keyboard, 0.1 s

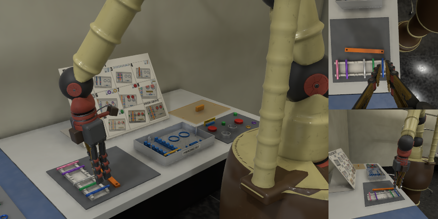R -172 536 844, 14 98 11, 67 -1 -74, 14. Base. Camera 605, 1 37 93, 100 -2 0

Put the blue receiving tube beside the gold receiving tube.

> f2 s1
